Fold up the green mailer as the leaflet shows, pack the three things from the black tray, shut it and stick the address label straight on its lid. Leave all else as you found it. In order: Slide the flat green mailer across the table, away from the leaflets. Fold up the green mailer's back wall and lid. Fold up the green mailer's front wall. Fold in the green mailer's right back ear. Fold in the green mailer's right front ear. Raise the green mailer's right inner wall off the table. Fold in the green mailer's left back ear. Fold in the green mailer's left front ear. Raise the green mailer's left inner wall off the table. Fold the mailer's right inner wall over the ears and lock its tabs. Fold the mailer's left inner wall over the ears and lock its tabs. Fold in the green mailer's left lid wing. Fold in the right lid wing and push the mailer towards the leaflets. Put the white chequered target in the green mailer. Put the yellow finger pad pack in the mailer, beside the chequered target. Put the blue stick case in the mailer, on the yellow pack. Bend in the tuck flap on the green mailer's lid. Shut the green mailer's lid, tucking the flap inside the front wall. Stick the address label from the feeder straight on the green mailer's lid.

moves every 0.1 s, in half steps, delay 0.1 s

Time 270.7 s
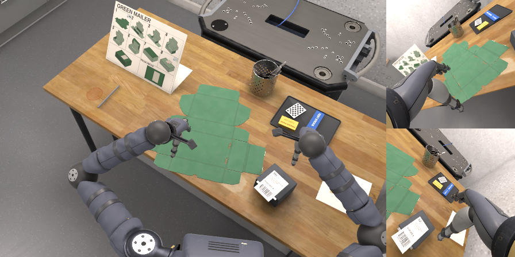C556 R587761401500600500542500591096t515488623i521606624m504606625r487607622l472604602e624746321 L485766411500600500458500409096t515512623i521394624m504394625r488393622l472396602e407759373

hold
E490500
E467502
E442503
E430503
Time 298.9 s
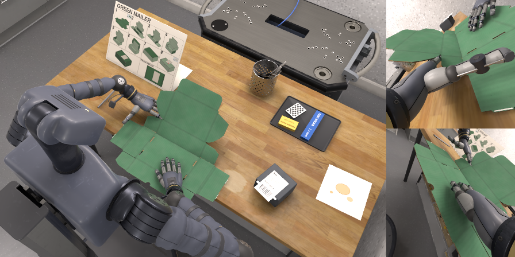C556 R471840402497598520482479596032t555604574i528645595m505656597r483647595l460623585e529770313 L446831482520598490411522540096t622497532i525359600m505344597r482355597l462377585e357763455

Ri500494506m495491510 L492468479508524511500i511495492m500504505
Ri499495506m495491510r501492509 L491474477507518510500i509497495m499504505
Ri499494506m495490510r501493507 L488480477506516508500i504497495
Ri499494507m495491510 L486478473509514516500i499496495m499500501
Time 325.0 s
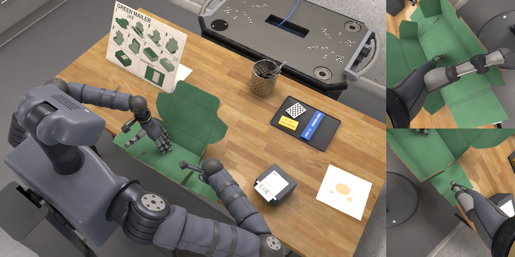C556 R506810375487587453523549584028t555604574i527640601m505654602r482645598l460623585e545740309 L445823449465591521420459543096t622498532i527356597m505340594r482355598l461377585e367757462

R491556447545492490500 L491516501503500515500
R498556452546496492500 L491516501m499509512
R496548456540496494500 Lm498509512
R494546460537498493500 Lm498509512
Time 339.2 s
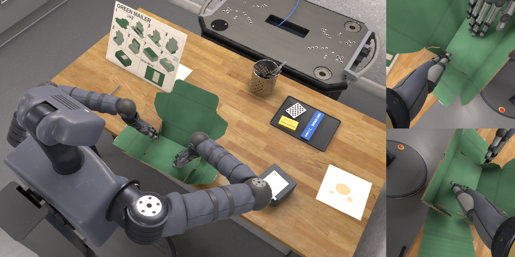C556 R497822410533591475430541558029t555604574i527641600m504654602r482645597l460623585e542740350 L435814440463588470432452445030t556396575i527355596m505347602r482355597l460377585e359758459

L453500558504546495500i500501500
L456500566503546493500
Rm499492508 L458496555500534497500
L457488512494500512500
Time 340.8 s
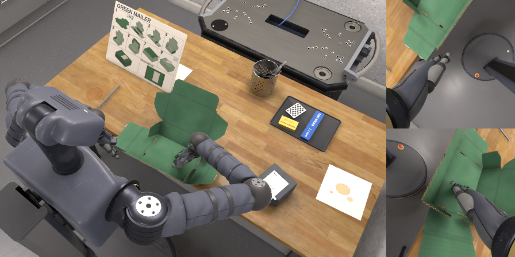C556 R497822410533591475430542558029t555604574i527641600m504653602r482645597l460623585e542740350 L402807411451570448452429449030t556396575i527357597m505347602r482355597l460377585e337750455

hold
L501502502
Rm498492509
Ri500500499m498491509 L506502508
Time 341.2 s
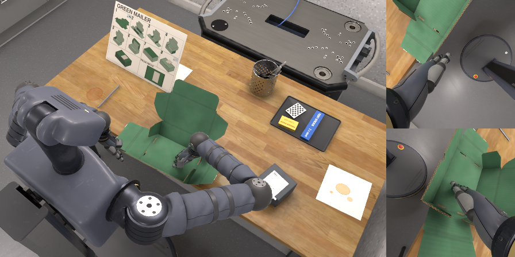C556 R497822410533591475430541558029t555604574i527641600m504653602r482645597l460623585e542740350 L405807410450570448452428449030t556396575i527357597m505347602r482355597l460377585e343754456

Rm499491509 L519502526500494500500
Ri500500499m499490509 L530504542500492500500
Ri500504495m499493507 L532504551m500500501
Rm499492508 L532504551499498498500m500500501
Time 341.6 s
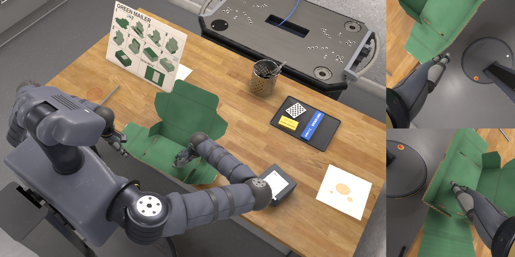C556 R497822410533591475430541558027t555604574i526639603m504653602r482645597l460623585e542740350 L409807416452570446454428448029t556396575i527357597m504347602r482355597l460377585e344754456

L539502544i500499499m500499500
L550500535500500500500
L556500523
L559502509i501499498
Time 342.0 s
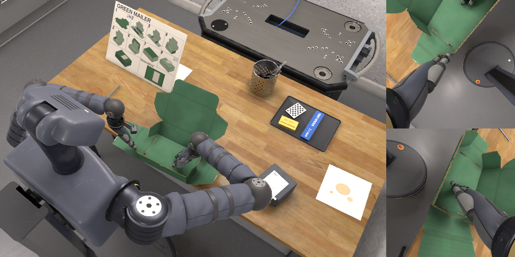C556 R497822410533591475430541558028t555604574i526640601m504653602r482645597l460623585e542740350 L418807424453569446454428448029t556396575i526357597m504347603r482355597l460377585e350755459

L558506495m500500499
L554508483
L546508472500496500500m500500499e553518499
L539508465500494500500i501500500m500501500
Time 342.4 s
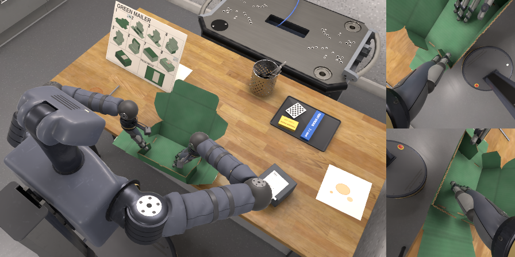C556 R497822411533591475430541558028t555604574i526640601m504653602r482645597l460623585e542740350 L430808422453569446455428447028t556396575i526356596m504350606r482355597l460377585e363759459

L530510459500490500500m500497496
L522512455500488500500
L514512455500486500500i501501501
L509510461499488498500m500496495
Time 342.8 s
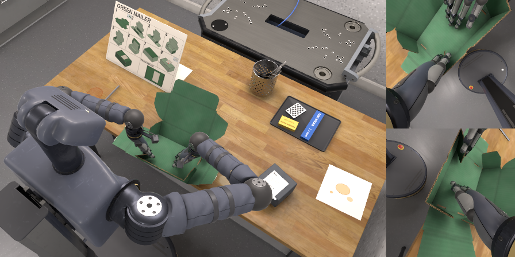C556 R497822410533591475430541558028t555604574i526640601m504653602r482645597l460623585e542740350 L436810412457570442459428444028t556396575i526356596m504350607r482355597l460377585e371764457

L505506479i501501502
L498500504500502500500
L483486537500510500500i501501501m500497495
Rm499492508 L466476562500516500500m500501500
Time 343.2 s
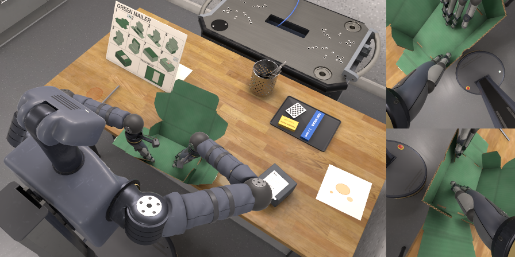C556 R497822410533591475430541558028t555604574i526641601m504653602r482645597l460623585e542740350 L436811409459570441460429442028t556396575i527356597m504350606r482355597l460377585e373766456

L451474565500516500500m500497496
L441476555502514499500
L435484547505510494500i499499499
L435492540509510491500
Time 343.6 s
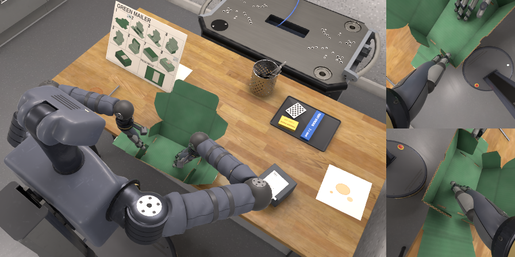C556 R497822411533591475430541558028t555604574i526641601m504653602r482645597l460623585e542740350 L425805422454572447453430446027t556396575i528357597m504350607r482355597l460377585e361758460

L437504536513512488500
L442516532517512483500
L448532523522514476500
Rm499492509 L454544511527514473500
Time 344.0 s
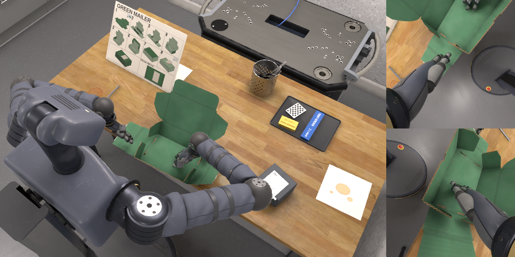C556 R497822410533591475430541558028t555604574i526641601m504653602r482645597l460623585e542740350 L411807430459582460441443443028t556396575i527357597m504350606r482355597l460377585e341749457

L456552494531510468500
L460554482530504463500
L462552475529502465500
L464548474528502467500
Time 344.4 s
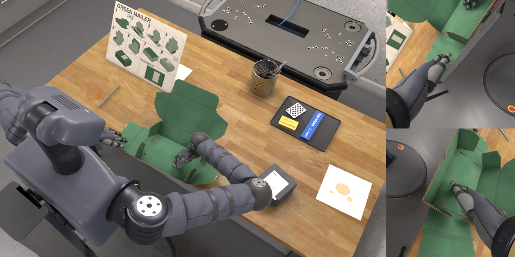C556 R497822410533591475430541558029t555604574i526641601m504654602r482645597l460623585e542740350 L403819429479596483427473438028t556396575i527356596m504350606r482355597l460377585e323742448

Rm499492508 L467548472525502470500
L465548469523502471500
L464548467523502471500
L468550466520502473500
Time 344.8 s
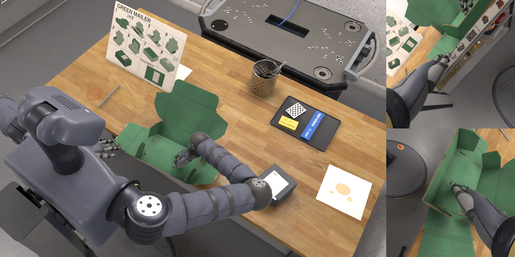C556 R497822410533591475430541558029t555604574i526641601m504654602r482645597l460623585e542740350 L395829423501600502423502437028t556396575i527356596m504350606r482355597l460377585e314740440

L481556477511502485500e505538484
L494558492
L504552505
L509540513
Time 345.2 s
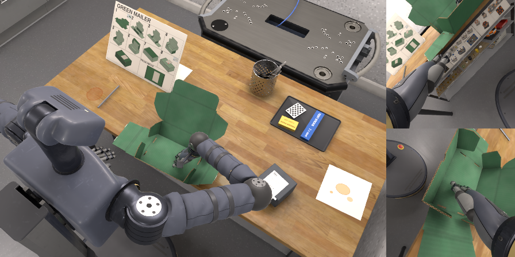C556 R497822410533591475430542558029t555604574i526641601m504654602r482645597l460623585e542740350 L392841419511599509423514438028t556396575i527356596m504350606r482355597l460377585e314747436

L519520530
L524504544
L522490541
L517484530
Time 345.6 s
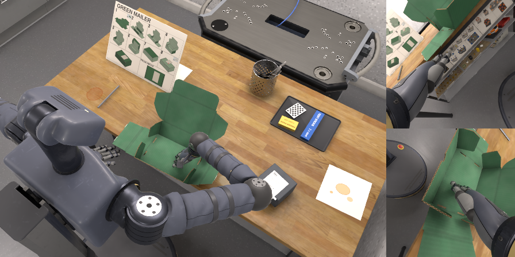C556 R497822410533591475430541558029t555604574i526641600m504654602r482645597l460623585e542740350 L396845425511599509423514438028t556396575i527356596m504350606r482355597l460377585e316750436

L508488514
hold
hold
hold
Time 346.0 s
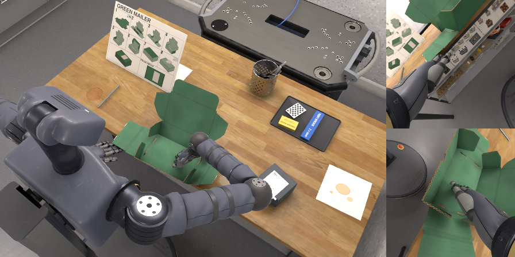C556 R497822410533591475430541558029t555604574i526641600m504653602r482645597l460623585e542740350 L397843428511599509423514438028t556396575i527356596m504350606r483355598l460377585e316748437

hold
Rm498491509
L501500502
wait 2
L498480501
L497460502500502500500
L497450507500508500500
Rm499492509 L501448512500516500500
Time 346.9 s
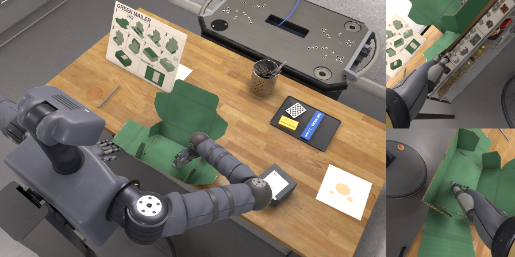C556 R497822410533591475430541558029t555604574i526641600m504653602r482645597l460623585e542740350 L397838428511599509422514438028t556396575i527356596m504350606r483355598l460377585e315745438

L505444521500526500500
L508442529500534500500
Rm499492508 L516442533500540500500
Rm500493507 L523446532499542498500
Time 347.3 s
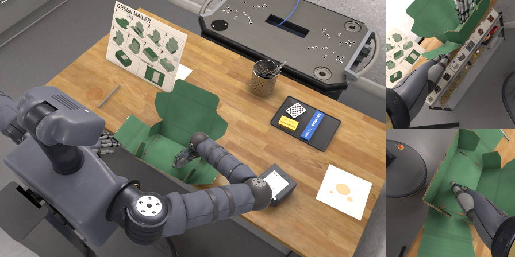C556 R497822410533591475430541558029t555604574i526641600m504654602r482645597l460623585e542740350 L397826431512599507412513454027t556396575i527359599m504350606r483355598l460377585e312731440

L524460527499536498500i499497497
Rm500491509 L521474522499526498500
Rm500491510 L518480519500524500500i499497496
Rm500490510 L517482517500524500500
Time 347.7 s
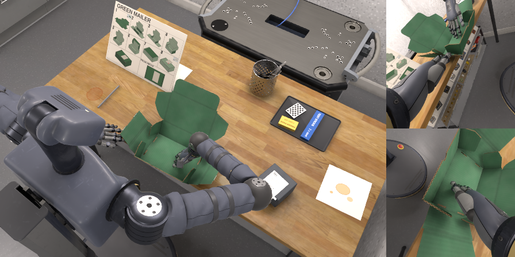C556 R497822411533591474430542558029t555604574i526641600m504654601r482645597l460623585e542740350 L401817437513599503403514479028t556396575i526357598m504350606r483355598l460377585e311722441

Rm501490510 L519484516499520498500i501497497
L519488513499518498500i501498498
L518492514500516500500i501498498
L518494514500516500500i501499498
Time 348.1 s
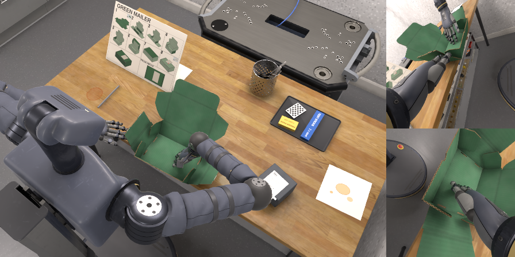C556 R497822411533591475430542558029t555604574i526641600m504654601r482645597l460623585e542740350 L405814439514599501401514494028t556396575i526356596m504350606r483355598l460377585e311721441

Rm501490510 L517494513500516500500i501498498
L517492513500516500500
L517492513500518500500i501499499
L524494520500528500500i501500500
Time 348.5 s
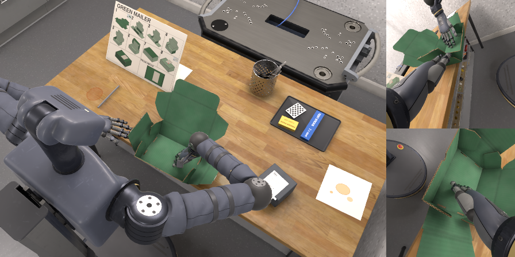C556 R497822411533591475430542558029t555604574i526641600m504654601r482645597l460623585e542740350 L408812442514599500401514506029t556396575i527355595m504350606r483355598l460377585e313723443

L532494527498538501500i501501501
Rm501490511 L538492532498542501500
L543494536499542498500
L547496528499534498500i499500500m500496495
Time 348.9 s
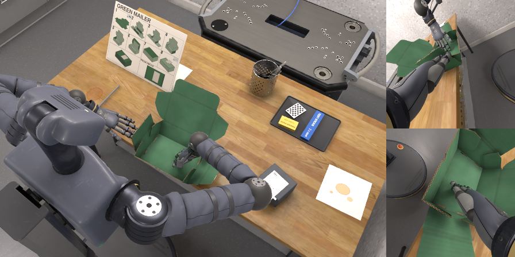C556 R497822411533591475430542558029t555604574i526641600m504654601r482645597l460623585e542740350 L414811447513599496406513531028t556396575i528356597m504350607r483355598l460377585e318730447

Rm501490510 L550498504500518500500m500495494
Rm501491509 L542502487m500495493
Ri500500499 L523502488m499495493
Rm501490510 Lm499496493
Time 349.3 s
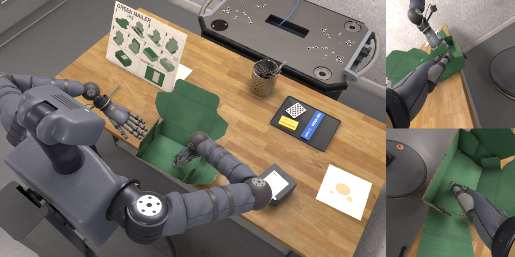C556 R497822411533591475430541558029t555604574i526641600m504654602r482645597l460623585e542740350 L424810449512599494412514546029t556396575i527356597m505350606r483355598l460377585e326738452

Ri500500499 Lm499495492
Ri501504495 Lm500496492
L488500511501498502500m500496492
L457500529501496504500
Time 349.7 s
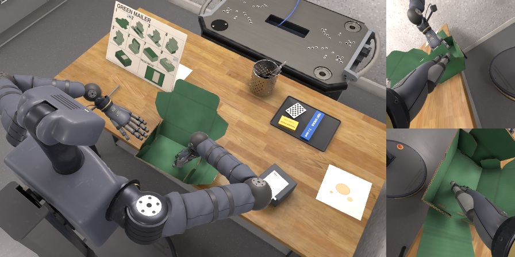C556 R497822411533591475430542558028t555604574i526639603m504654602r482645597l460623585e542740350 L425810448513599494412514545030t556396575i527356597m504347603r483355598l460377585e326738452

L428496544504494509500
Rm501489510 L420488546505490514500
L426476538507488517500
L442460529509490523500m500498499
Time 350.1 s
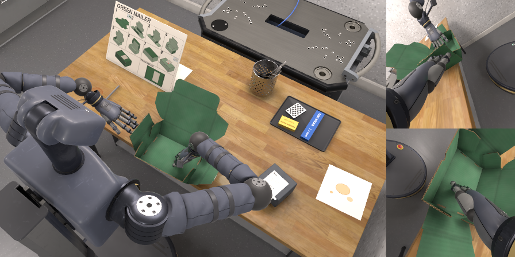C556 R497822411533591475430541558028t555604574i527640601m504653602r482645597l460623585e542740350 L411809456507600497409508541031t556396575i527356597m504345597r483355598l460377585e319730448

Rm501489511 L466444517509490526500m500499500
Rm501488511 L490436503509488526500m500500502
Rm501488512 L512436489508482524500m500503504
L533446474505474521500m500503505
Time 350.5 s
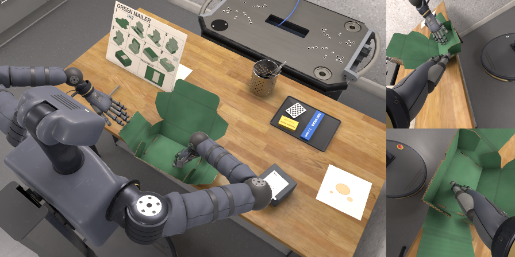C556 R497822411533591475430542558028t555604574i527640601m504654601r482645597l460623585e542740350 L402797460490599504406489533031t556396575i527356597m504344597r483355598l460377585e315722445

Rm501489511 L545460460502466516500
Rm501488512 L550476449501458512500
L549488448499450506500
L550498454494448499500
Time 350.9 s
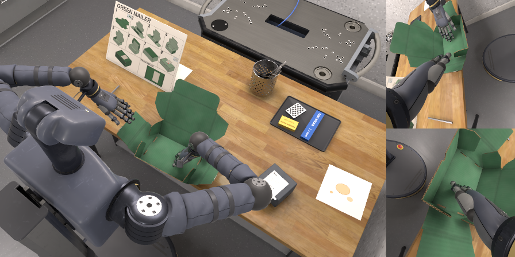C556 R497822411533591475430541558028t555604574i527640601m504653601r482645597l460623585e542740350 L410788452476597502403476509030t556396575i527356597m504346602r483355598l460377585e320726449

L549506462493448493500
L549512472491450487500
L549516482490450483500
L550522491486452478500
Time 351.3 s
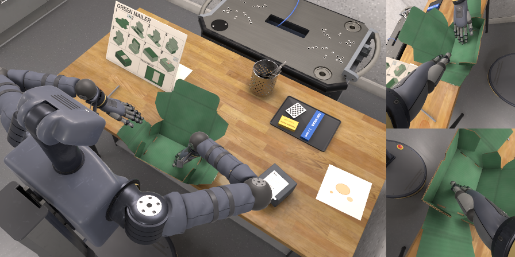C556 R497822411533591475430541558028t555604574i527641601m504653602r482645597l460623585e542740350 L420789443482598489406480473030t556396575i527356597m504347602r483355598l460377585e326734454

L550524494487452475500
L549524497488452474500
L551524495487452472500
L550526494487452472500
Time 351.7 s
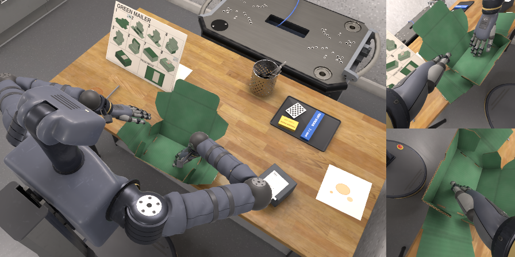C556 R497822411533591475430541558028t555604574i527641601m504653602r482645597l460623585e542740350 L432794440506597478419492441030t556396575i527356597m504347602r483355598l460377585e330743453

L550526494488452474500e524562485
L550526494488452474500
L550526494488452474500
L550526494488452474500
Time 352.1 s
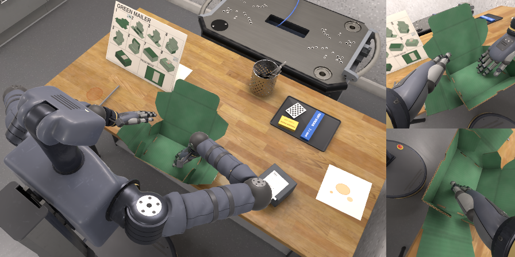C556 R497822411533591475430541558028t555604574i527641601m504653602r482645597l460623585e542740350 L444799439534591476444499417030t556396575i527356597m504347602r483355598l460377585e335756449

L543522494491460477500
L524512495496478488500
L507504500
hold
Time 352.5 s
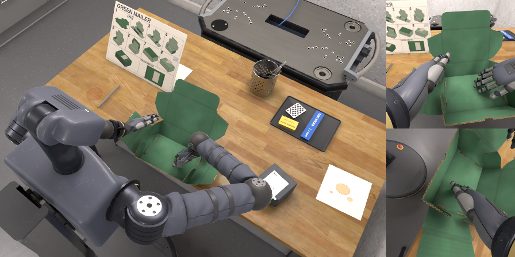C556 R497822411533591475430541558028t555604574i527641601m504653602r482645597l460623585e542740350 L453803437553583483469500405030t556396575i527356597m504347602r483355598l460377585e341771441

hold
Lt501501500i500501501
Rm501489512 Lt520516506i499503503m500502501
Lt530546522i497507506m500505503r501503502l501500500
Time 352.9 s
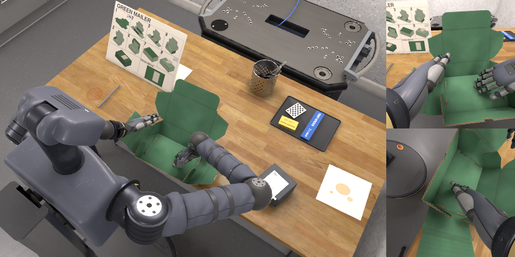C556 R497822411533591475430541558028t555604574i527641601m504653602r482645597l460623585e542740350 L453803437553583483469500405030t557397575i527357597m504347602r483355598l460377585e341771441

Lt515579535i495510507m500516505r503507504l504499500
Rm501487513 Lt474599534m500519504r504511506l507499500
Rm501488511 Lt434594512i497507504r504507503l507498499
Rm501486513 Lt442561495m500506499l505499499
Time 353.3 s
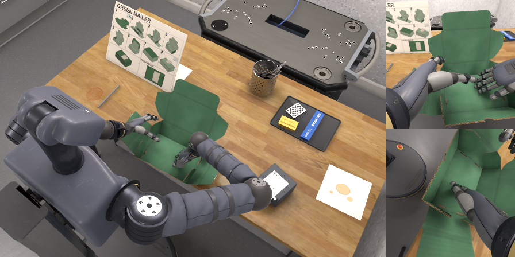C556 R497822411533591475430541558028t555604574i527641600m504653603r482645597l460623585e542740350 L453803437553583483469500405096t565491616i522367605m504366609r486365603l466376584e341771441

Rm501487512 Lt466529489r501503501
Rm501490510 Lt488510493m500501500r500503501
Lt497504496
L501508509497502500500t498501498
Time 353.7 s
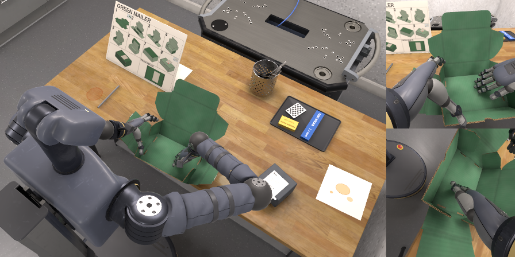C556 R497822411533591475430541558028t555604574i527641600m504653603r482645597l460623585e542740350 L452803437553583483469500405096t516536608i521371607m504370608r488369605l469375584e341771441

Rm501491509 L501524522494504502500
L499536530492504503500
L499538533492506503500
L500534527490508503500
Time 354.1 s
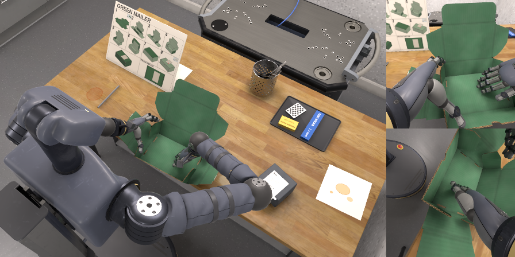C556 R497822411533591475430541558029t555604574i527641600m504654602r482645597l460623585e542740350 L452808441551583478467496406096t515536607i521371607m504370608r488369605l469375583e340769442

L499528516482512506500
L497520502482512506500
L496510491
L494506482i499500500e497498500
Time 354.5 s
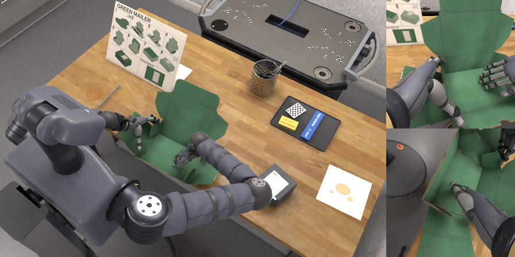C556 R497822411533591475430541558029t555604574i527641600m505654602r482645597l460623585e542740350 L452813444547581466460485410096t515536607i522370607m504369607r488369605l469375583e339765446

L494504477
L492506479
Rm501490509 L492508479m501503502
L493510480i498500500
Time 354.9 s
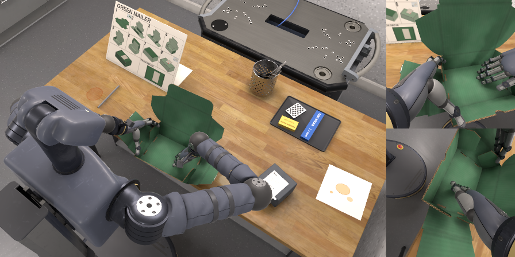C556 R497822411533591475430541558029t555604574i527641600m504654602r482645597l460623585e542740350 L450813439547582466460486410096t515536607i522370607m503367607r488369605l469375583e337765445

L493510480497502502500i497500500m501504502
Rm501489510 L496514481500500500500m502505503
Rm501490510 L505522486512490496500
Rm501491510 L510524490516486496500i496499500m503506504
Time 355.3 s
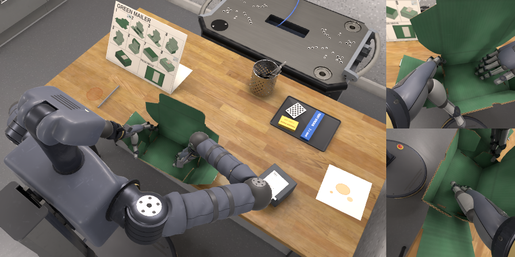C556 R497822411533591474430542558029t555604574i527641600m504654601r482645597l460623585e542740350 L449815435548582469461488409096t515536607i523371607m502367607r488369605l469375583e336766442

L508516494
Rm501490511 Lm503506503
Li495500499m504506503
Rm501489512
Rm501489511 Lt504496506
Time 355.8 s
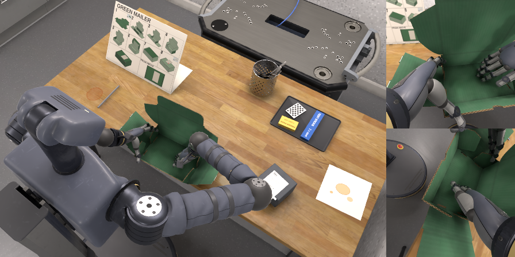C556 R497822411533591474430542558029t555604574i527641600m504654601r482645597l460623585e542740350 L450817435551583477465496406096t515536607i523370608m502369608r488369605l469375583e337772437

Lt505488511
Rm501490510 Lt505484512
Rm501489510 Lt504487508m504506503
Lt503483509
